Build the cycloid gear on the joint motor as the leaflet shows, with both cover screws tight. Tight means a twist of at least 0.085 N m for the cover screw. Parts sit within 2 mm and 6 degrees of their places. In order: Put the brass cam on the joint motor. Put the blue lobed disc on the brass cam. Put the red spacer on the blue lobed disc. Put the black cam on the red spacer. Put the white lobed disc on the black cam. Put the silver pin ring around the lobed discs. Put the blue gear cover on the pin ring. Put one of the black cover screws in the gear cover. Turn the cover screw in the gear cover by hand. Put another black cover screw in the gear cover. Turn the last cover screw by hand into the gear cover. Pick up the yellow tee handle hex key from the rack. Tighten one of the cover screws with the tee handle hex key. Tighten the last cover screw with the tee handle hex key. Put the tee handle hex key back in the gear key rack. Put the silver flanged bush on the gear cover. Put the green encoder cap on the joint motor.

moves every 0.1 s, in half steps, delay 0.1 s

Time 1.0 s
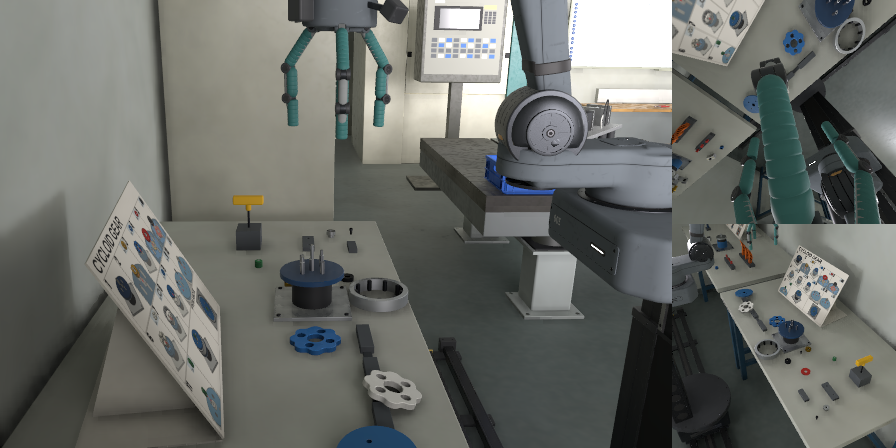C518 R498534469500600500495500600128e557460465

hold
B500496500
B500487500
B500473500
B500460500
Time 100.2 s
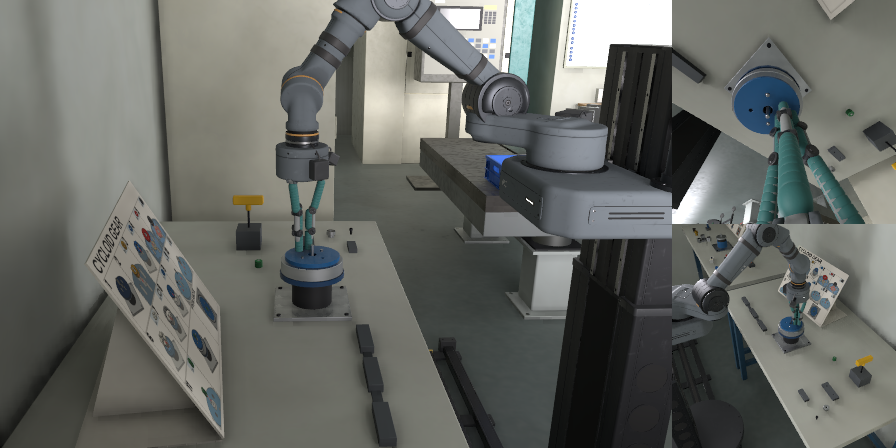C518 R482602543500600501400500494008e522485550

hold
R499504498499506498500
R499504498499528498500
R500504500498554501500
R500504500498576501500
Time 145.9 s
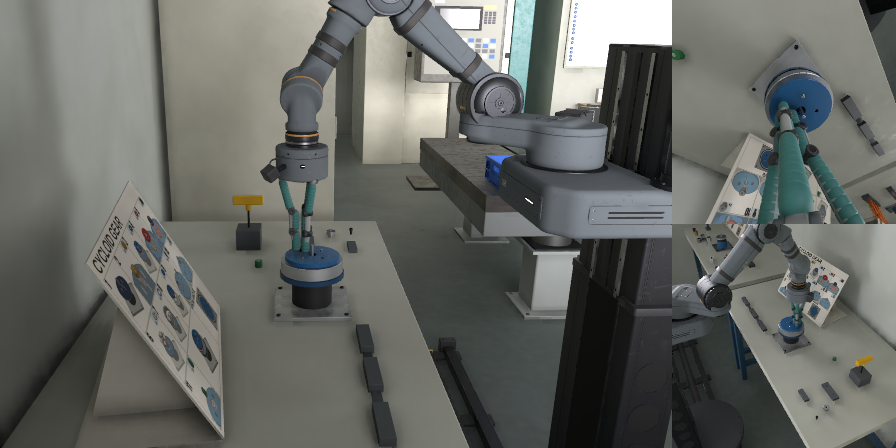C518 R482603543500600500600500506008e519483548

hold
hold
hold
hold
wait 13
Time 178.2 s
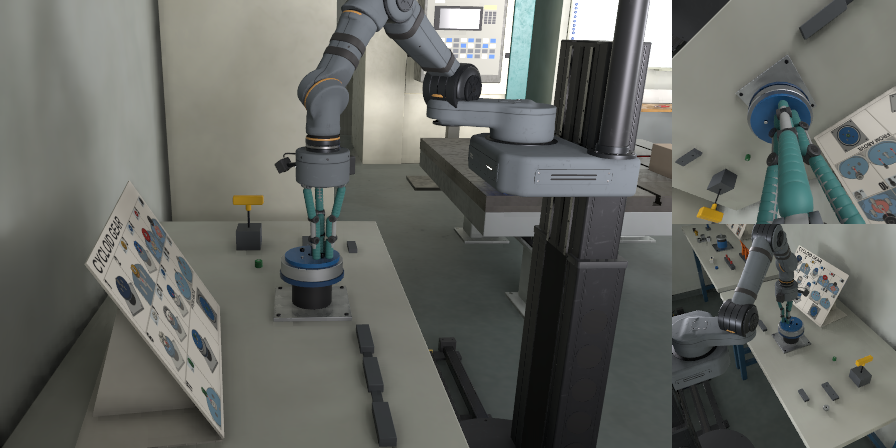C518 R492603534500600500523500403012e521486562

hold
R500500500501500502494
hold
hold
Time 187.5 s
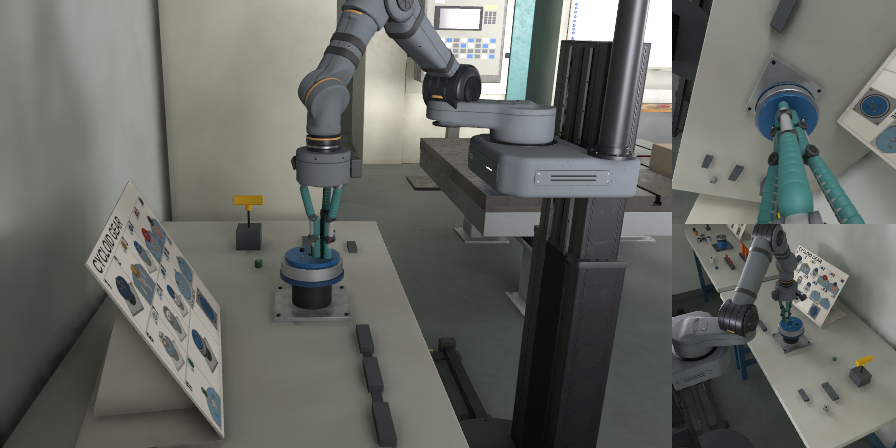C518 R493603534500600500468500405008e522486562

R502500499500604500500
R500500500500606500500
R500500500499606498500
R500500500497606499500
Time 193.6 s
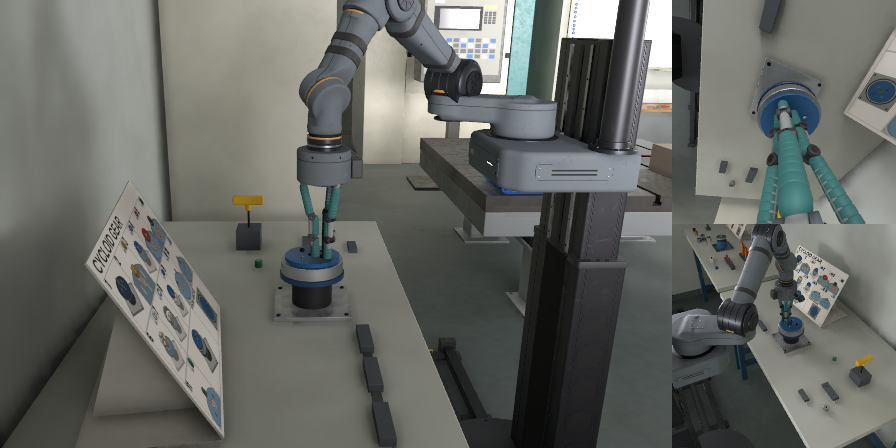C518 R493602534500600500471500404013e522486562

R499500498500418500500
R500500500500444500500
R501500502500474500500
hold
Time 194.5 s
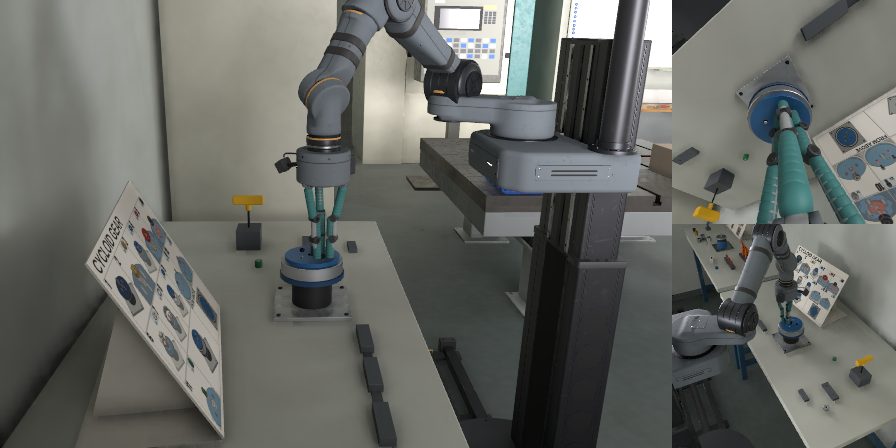C518 R492603534500600500524500403012e521486562

R500500500
hold
R500500500500500500496
R500500500500506500500
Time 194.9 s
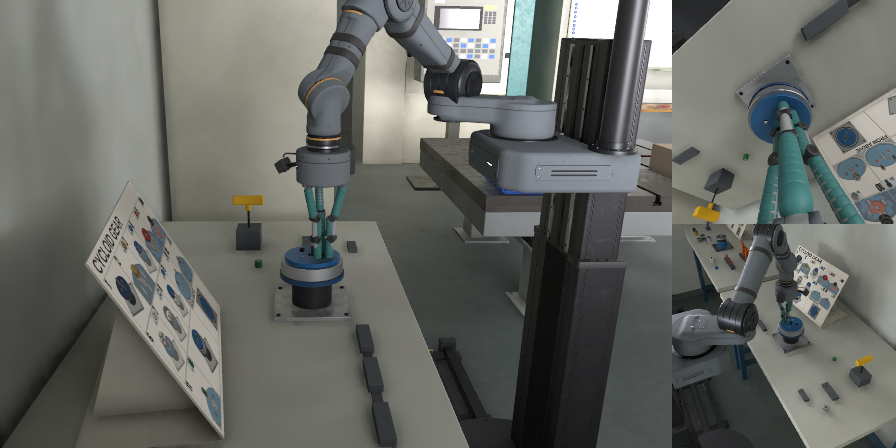C518 R492603534500600500524500403009e521486562

R500500500500528500500
R500500500500556500500
R500500500500582500504
R500500500500596500500
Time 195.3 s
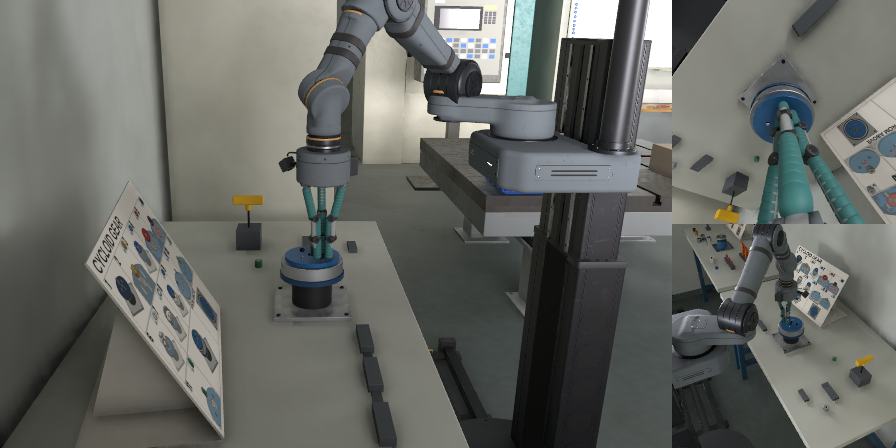C518 R492603534500600500503500400008e521486562

R500500500500602500500
R500500500500604500500
R500500500500606500500
R500500500500606500500
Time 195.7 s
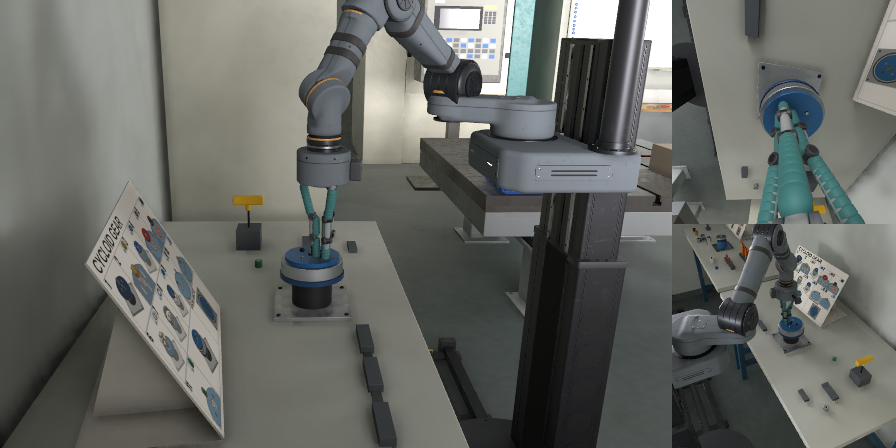C518 R492603534500600500434500425008e521485562

R500500500500606500500
R500498500499606498500
R500498500497604499500e502504506
R500498500498604501500
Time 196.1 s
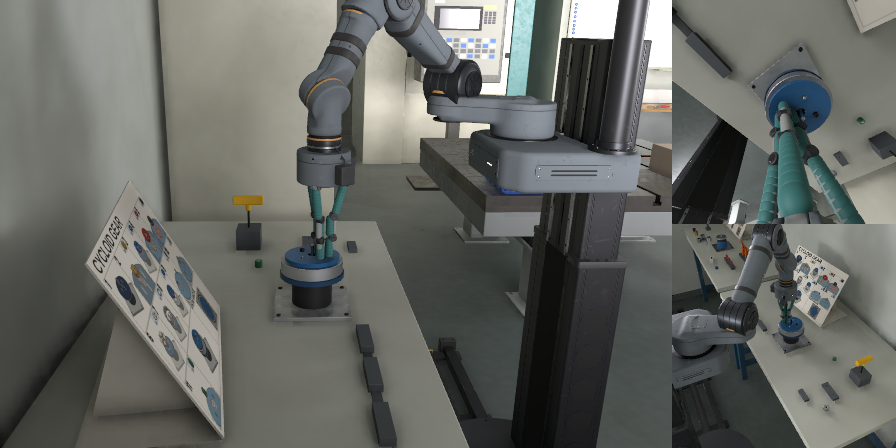C518 R492603534500600500400500493008e521485561

R500498500500604500500
R500500500500606500500
R500498500500606500500
R498498501500604500500
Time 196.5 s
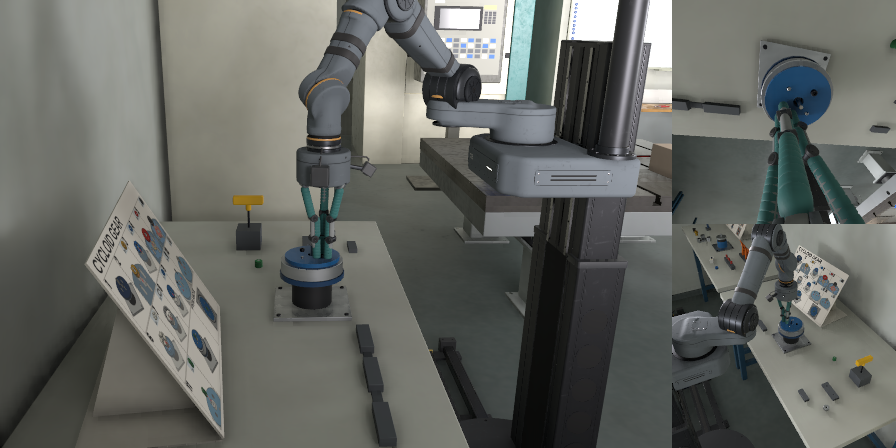C518 R492603534500600500424500565008e521485562

R498498501500604500500e499502507
R500498500500606500500
R500498500498606501500
R498498501498606501500
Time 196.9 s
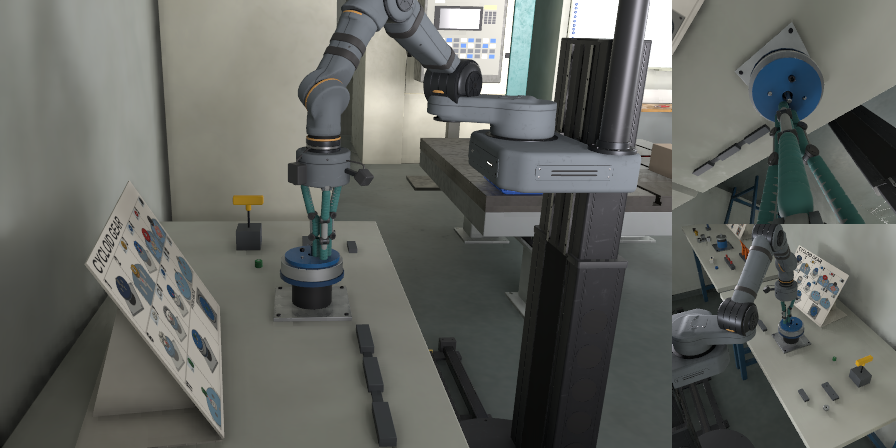C518 R492603534500600500492500600008e521486562

R500498500500604500500
R500498500500604500500
R500498500500604500500
R499498498500606500500
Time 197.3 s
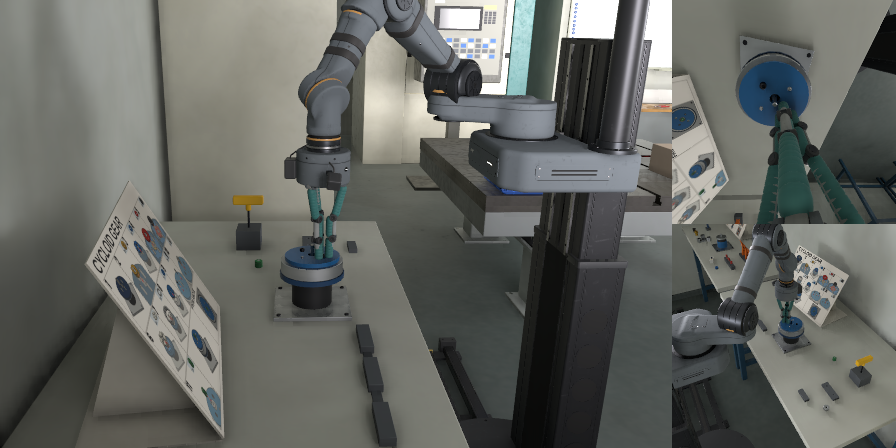C518 R492603534500600499565500576008e521485562

R499498498500606500500
R499498498500604500500
R499498498500604500500
R499498498500602500500
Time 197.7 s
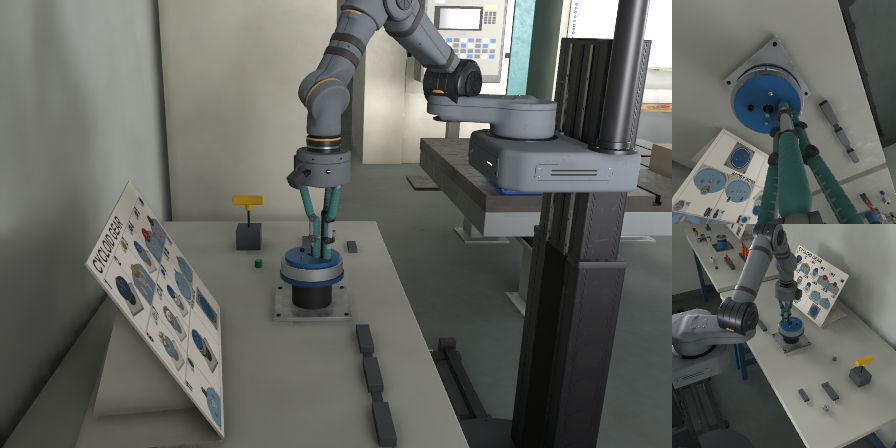C518 R492603534500600500600500509008e521485562

R499498498500590500500e503504503
R499498498500572500500
R499498498500542500500
hold
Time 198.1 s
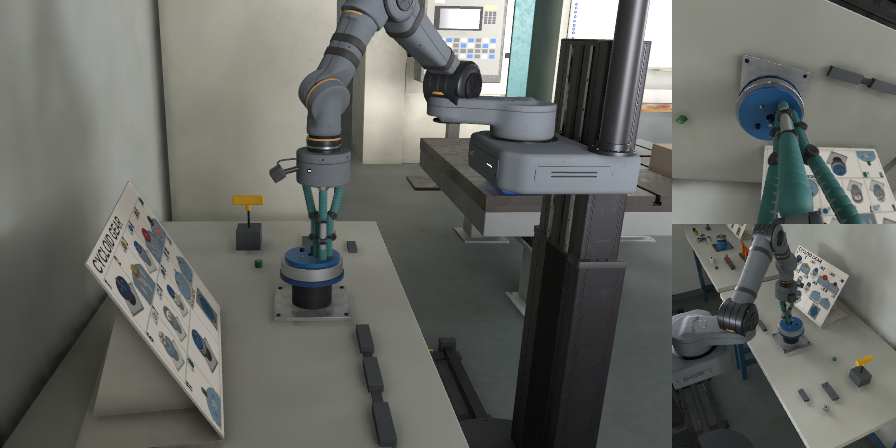C518 R492603534500600500584500446008e521486562

hold
hold
R499498498500498500514
R499498498500498500504
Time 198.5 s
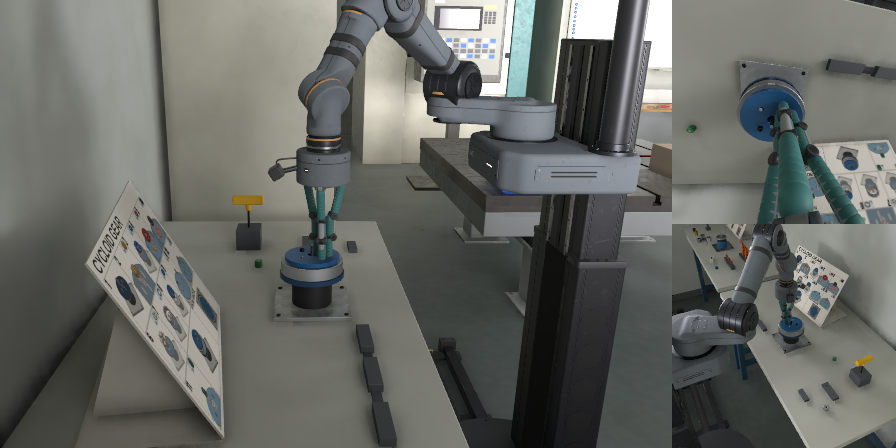C518 R492603534500600500580500440008e521486562

R500500500500484500500
R501502502500458500500
R501500502500430500500
R501500502500410500500
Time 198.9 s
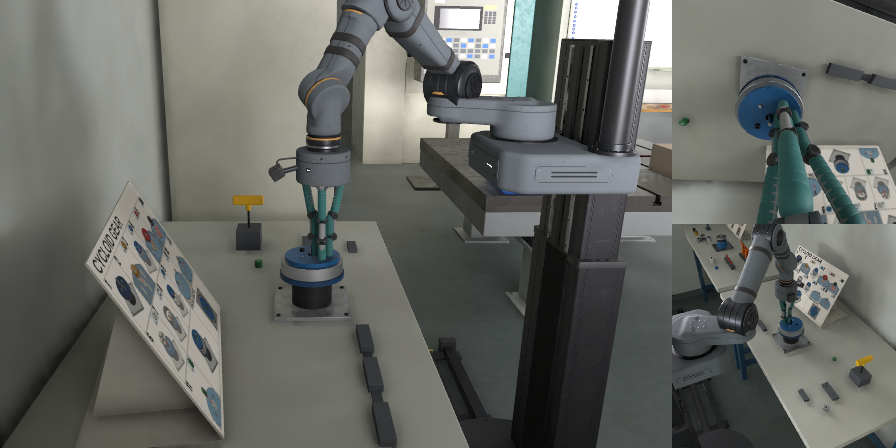C518 R492603534500600500588500452012e521485562

R501500502500398500500
R503500501500396500500
R500500500500396500500
R500500500500394500500
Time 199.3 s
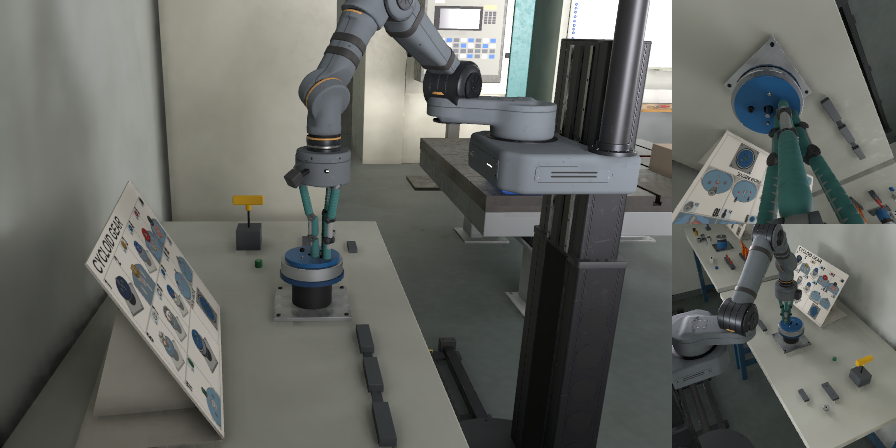C518 R492603534500600500598500522013e521485562

R500500500500394500500
R500500500500394500500
R500500500500396500500
R500500500500396500500
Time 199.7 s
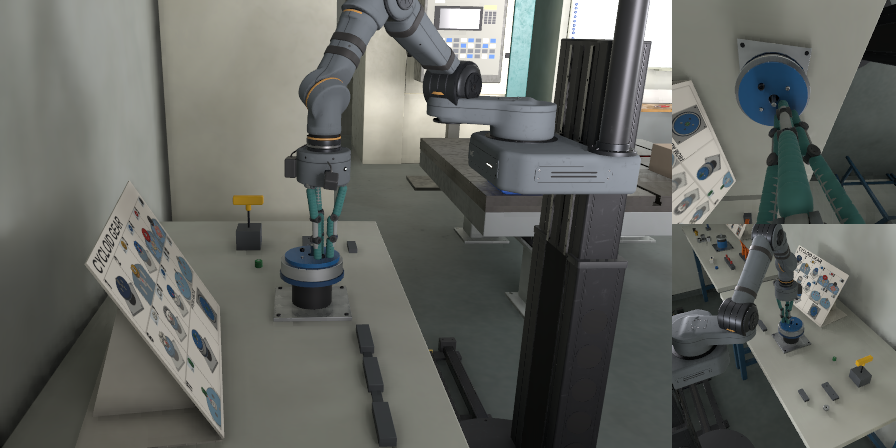C518 R492603534500600500554501584013e521485562

R500500500500394500500
R500500500500394500500
R500500500500396500500
R500502500500396500500
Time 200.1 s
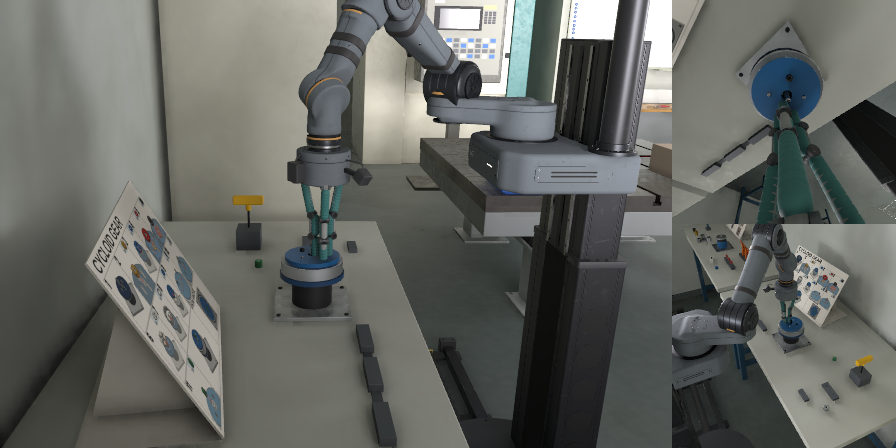C518 R492603534500600499479501598013e521485562

R500502500500394500500
R500500500500394500500
R500498500500396500500
R500500500500396500500
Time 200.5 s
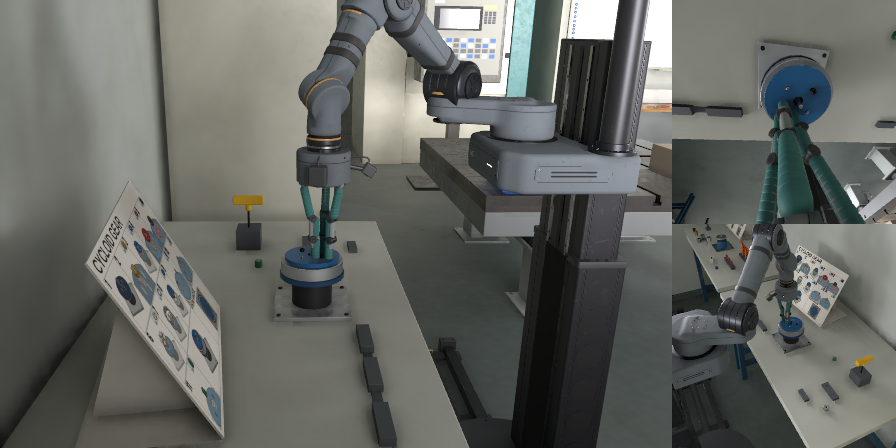C518 R492603534500600499416500554013e521485562

R500500500501394502500
R500500500501394502500
R500500500500396500500
R500500500502396499500e500506504
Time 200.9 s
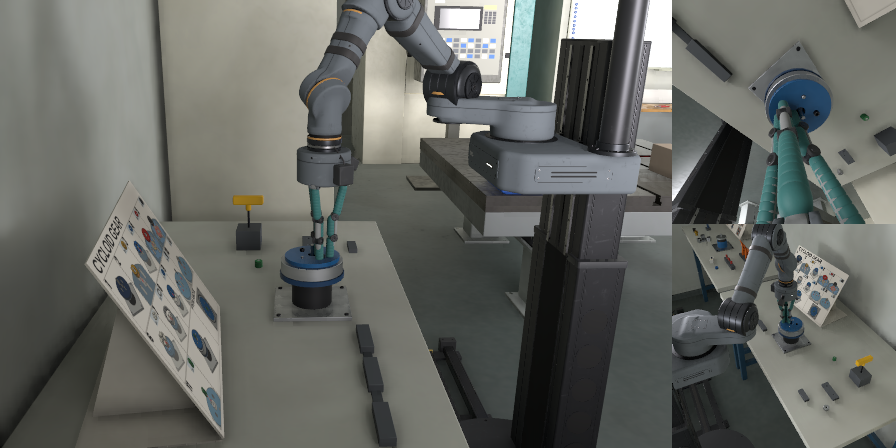C518 R492603534500600500402500480013e521485562

R500500500500394500500
R501500502500394500500
R500502500500396500500
R499500498500396500500
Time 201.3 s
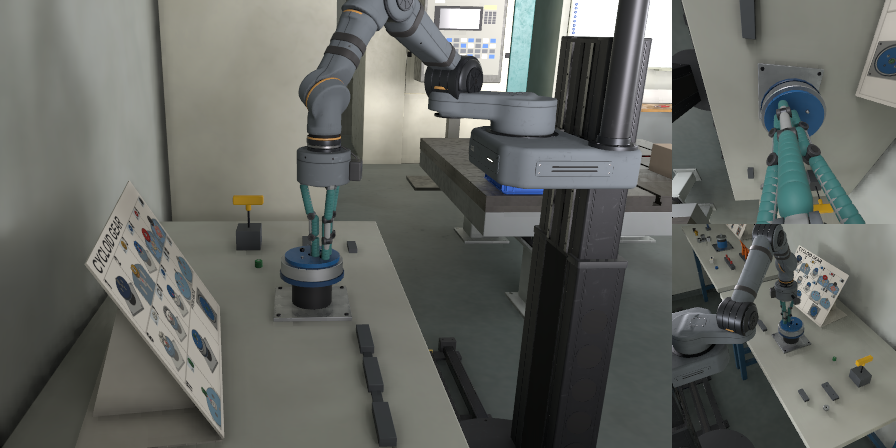C518 R493603534500600500445500417013e521486562

R500498500500402500500
R501498502501418502500
R500500500500444500500
R499500498500474500500
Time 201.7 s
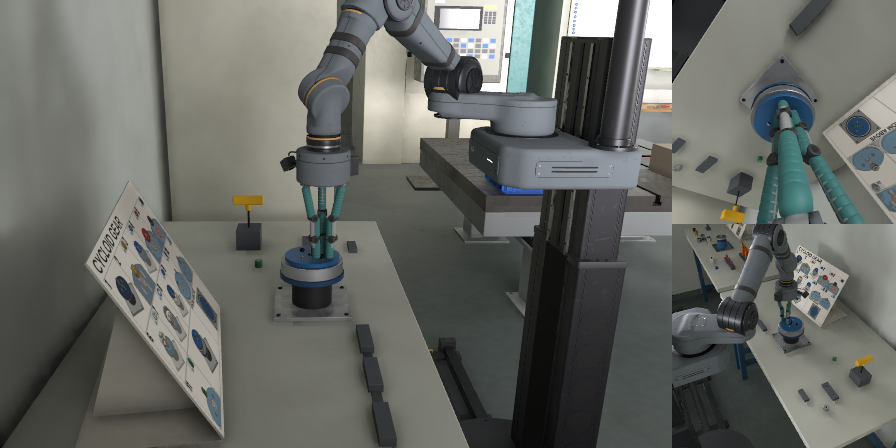C518 R493603534500600500512500401013e521485562

hold
hold
hold
R501500502500500500494
hold
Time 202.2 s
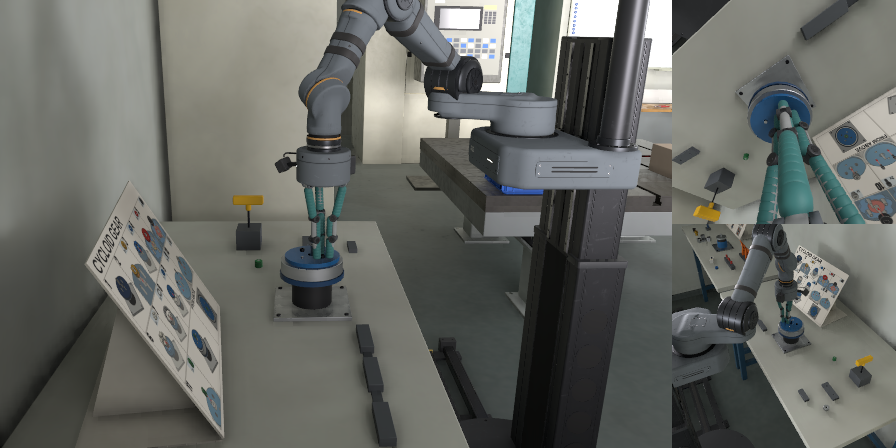C518 R492603534500600500523500403013e521485562

hold
hold
hold
R500500500500500500497
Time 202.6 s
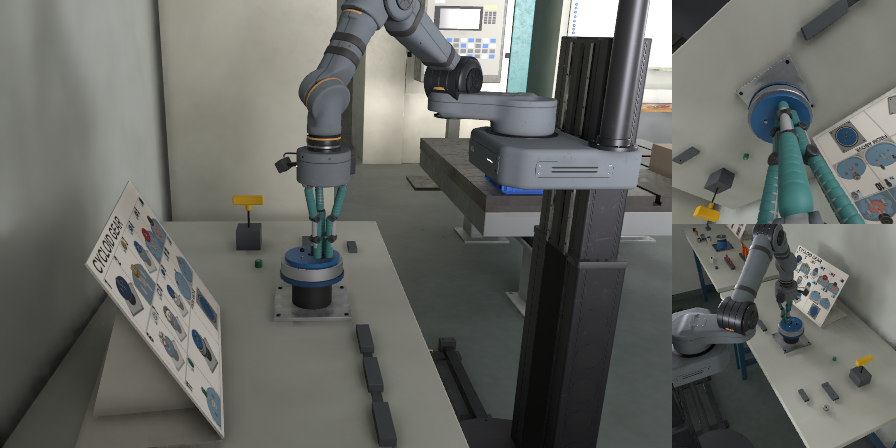C518 R492603534500600500523500403009e521485562

R500500500500516500497
R500498500500542500500
R500498500500568500500
R500500500500590500500
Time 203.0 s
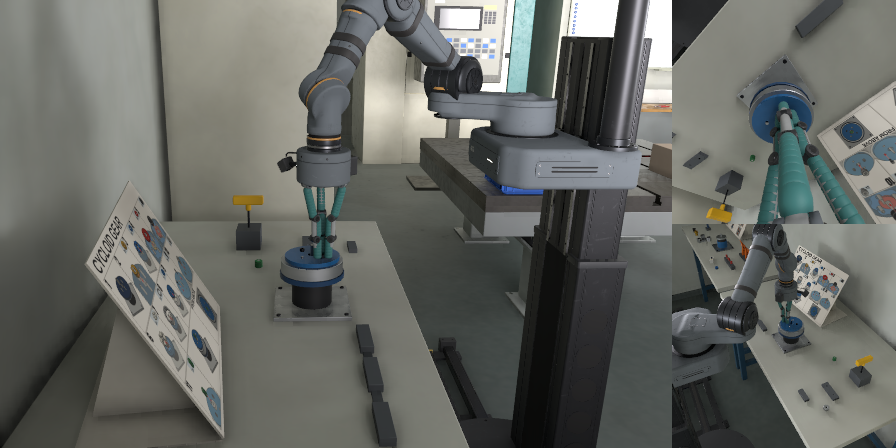C518 R492603534500600500509500400008e521485562

R500500500500602500500
R500500500500604500500
R500500500499604498500
R500500500499606498500
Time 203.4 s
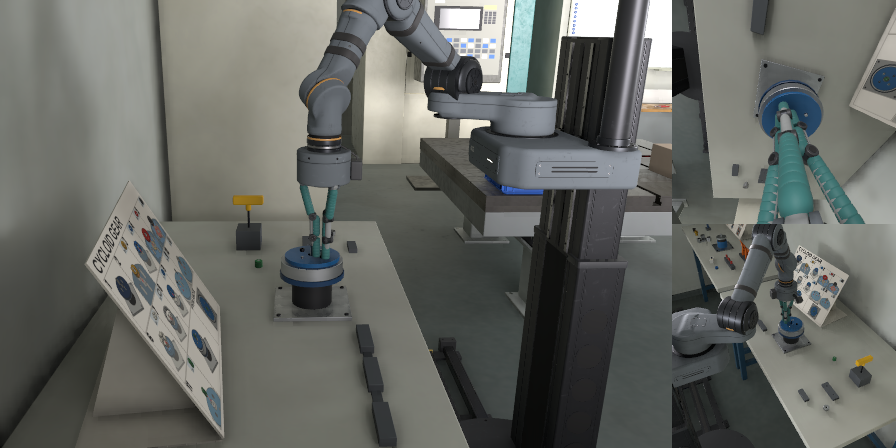C518 R492603534500600500442500418007e521485562

R500500500500606500500
R500500500500604500500
R500500500500604500500e502502506
R500498500500604500500
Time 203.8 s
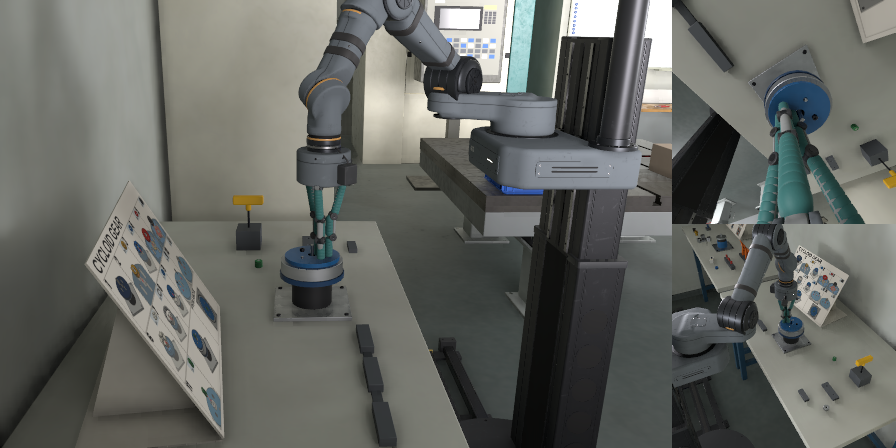C518 R492603534500600500401500483007e521485561

R500498500498606501500
R500498500498606501500
R500498500500604500500
R500498500499604498500
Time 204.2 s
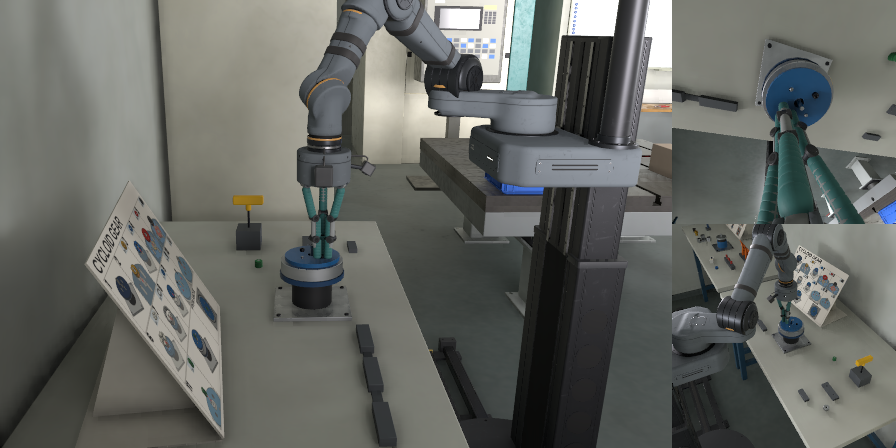C518 R492603534500600500418500557007e521485562

R500498500499606498500
R500498500500606500500
R500498500500604500500
R500498500500604500500
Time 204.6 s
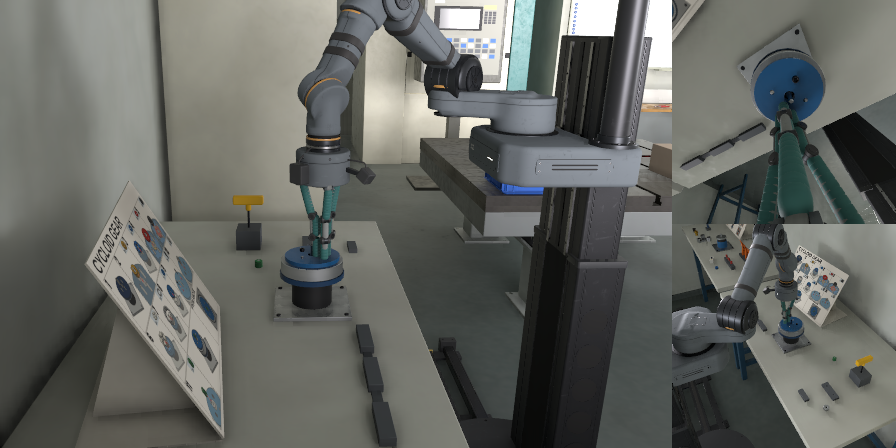C518 R492603534500600500482500598007e521485562

R500498500500596500500
R500498500500582500500
R499498498500558500500e506504504
R499498498501528502500
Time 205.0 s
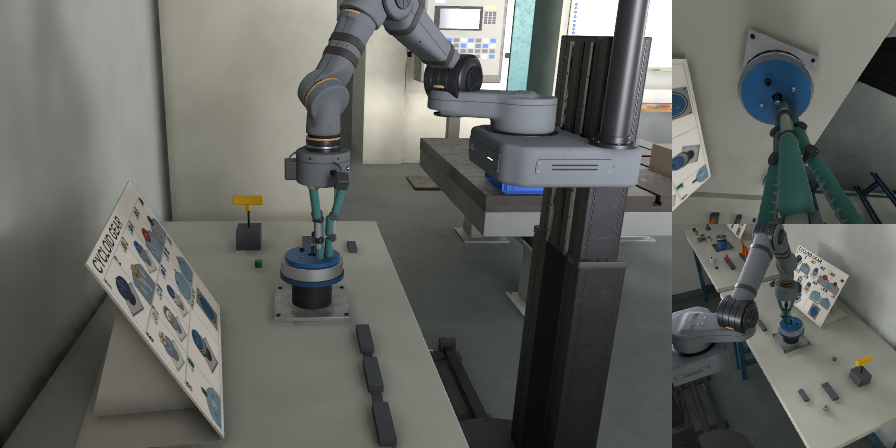C518 R492603534500600500543500590008e520485561

hold
R499498498498500501500
hold
hold
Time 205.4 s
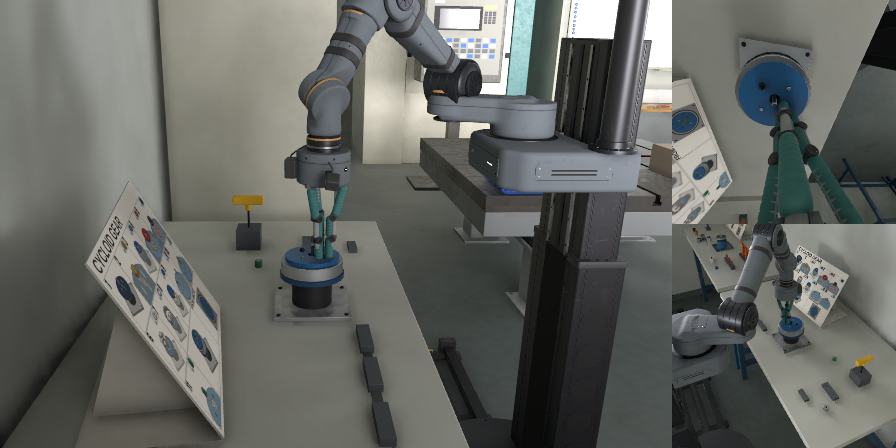C518 R492603534500600500559500580008e521485562

hold
R499498498500500500505
hold
hold
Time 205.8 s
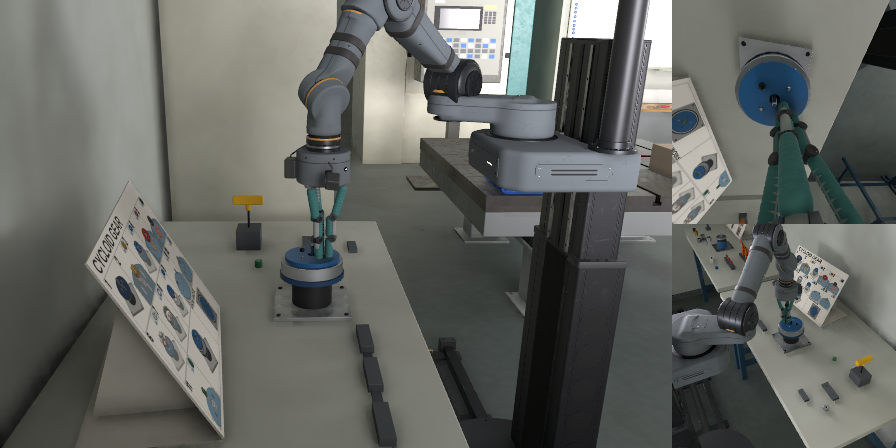C518 R492603534500600499559500581010e521485562

hold
R501502502
hold
hold
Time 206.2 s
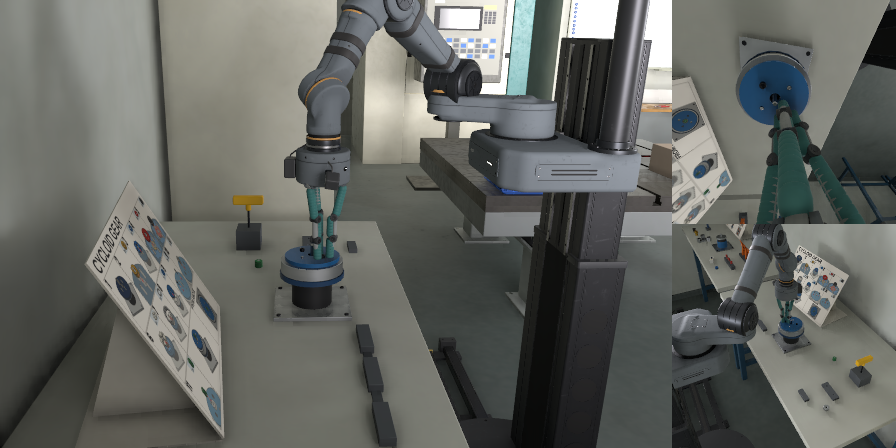C518 R492603534500600499559501581013e521485562

hold
R500490500e509500507
R501478502
R501466502
R497460503500502500539
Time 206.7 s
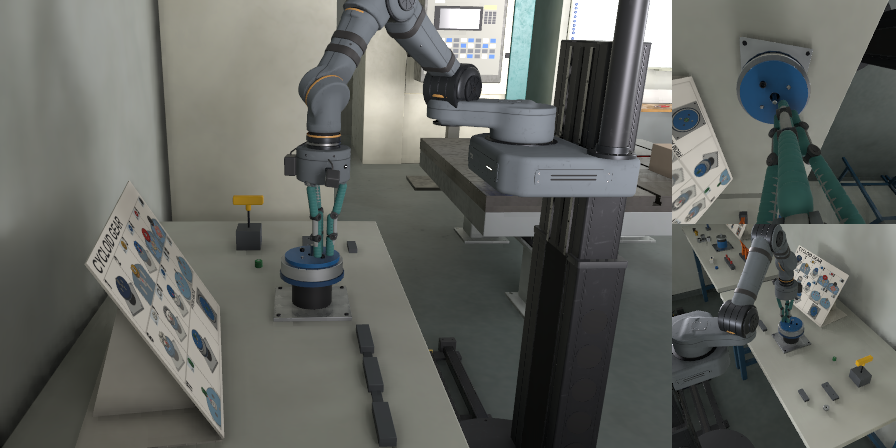C518 R492601534500600499559501581013e523485563

R489466520500504500500
R480472541500506500500
R473476559502508499500
R471478569502510499500
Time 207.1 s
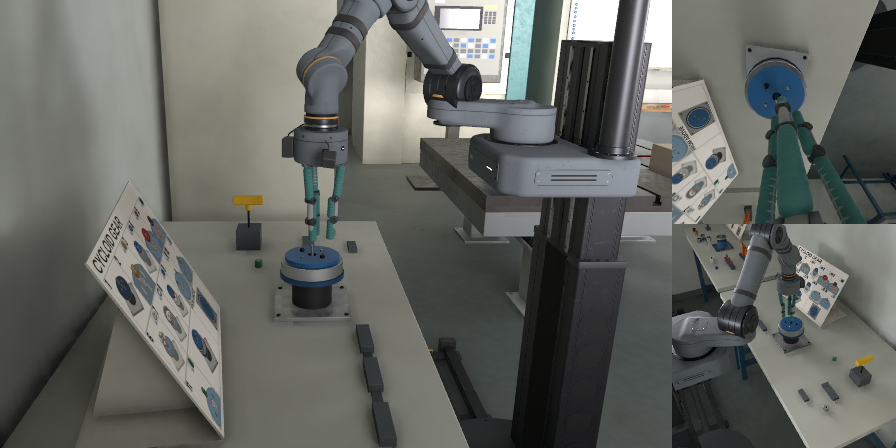C518 R490593538499600499561501579030e524480568

R466482569500510500500
R465488567500510500500
R463494566500508500500
R463498566500508500500
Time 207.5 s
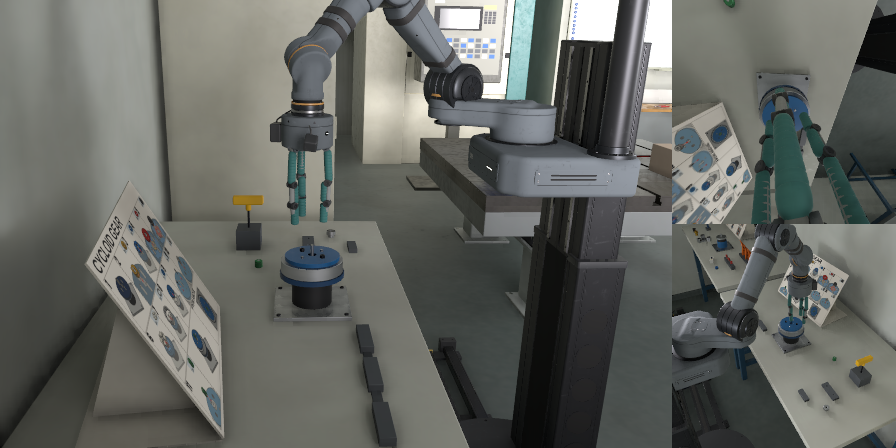C518 R483589553500600499567501574052e522478578

R462500568500508500500
R462500568502508499500
R459500567502508499500
R459502567500508500500
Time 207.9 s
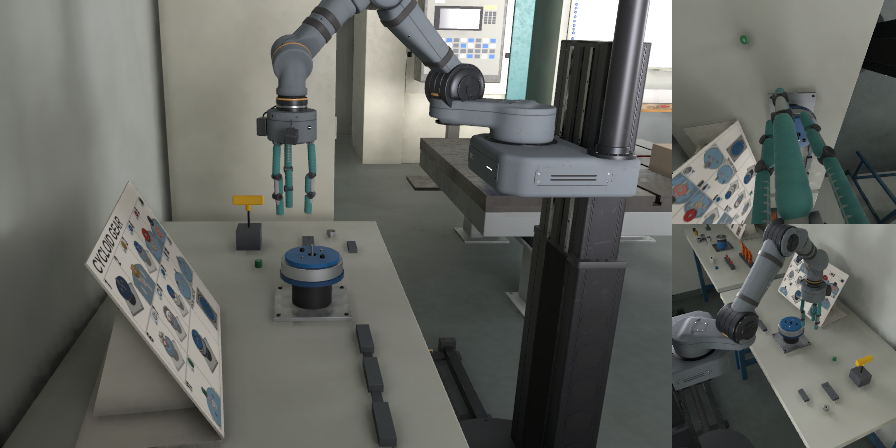C518 R475589567500600499571501570052e518479587

R462502568501508502500
R462500568501508502500
R462498568501508502500
R460500569500508500500
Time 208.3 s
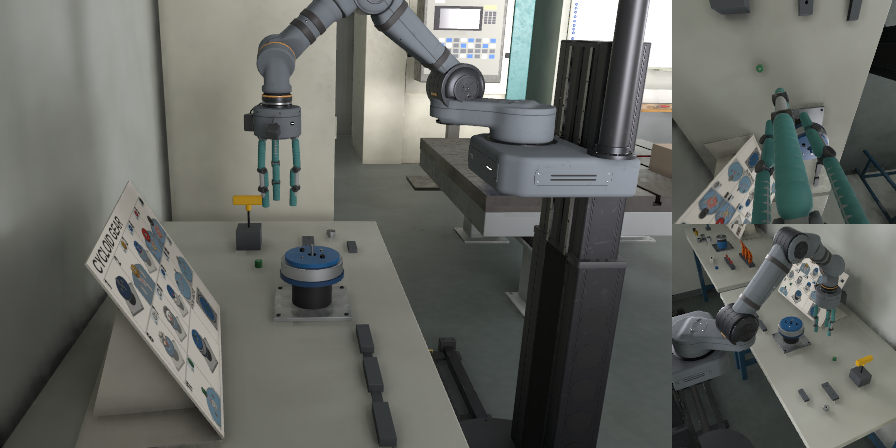C518 R467589582500600499575501566052e514482595

R459500567500508500500
R459502567501508502500
R461502567501508502500
R461502567501508502500
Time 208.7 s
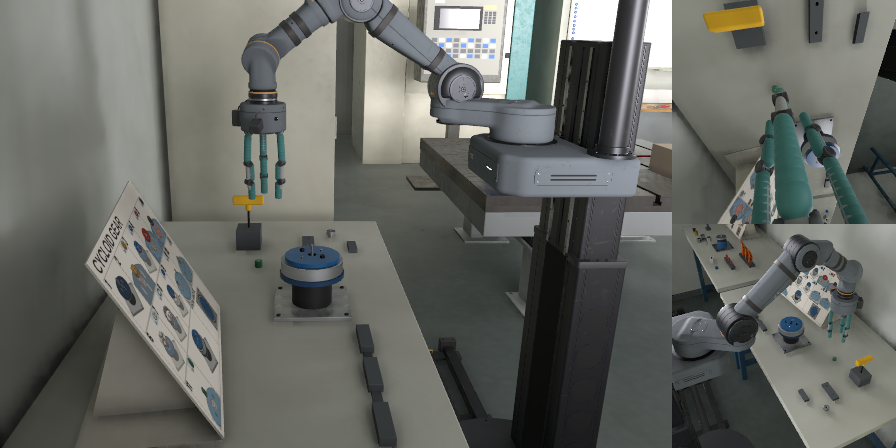C518 R458589597500600499579501561052e509486602

R461500567503506501500
R464500568502506499500
R467502562500506500500
R470506558501506502500
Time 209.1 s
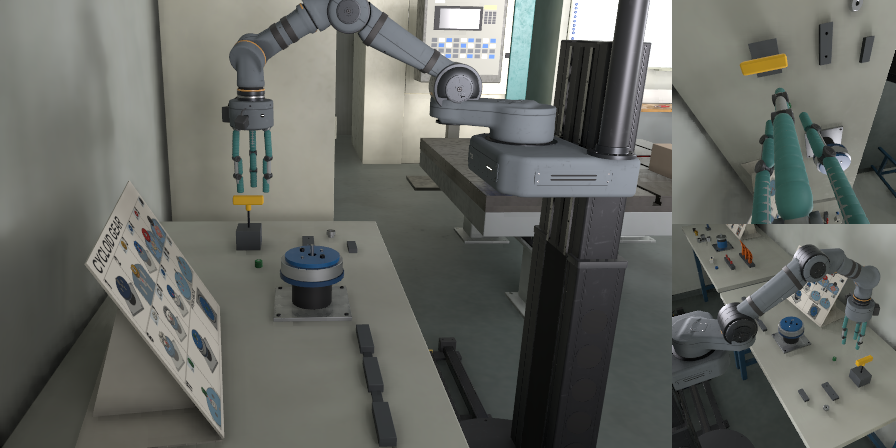C518 R450589611500600499582500557052e504492610

R482514549501504502500
R491520541
R495518530
R497514523
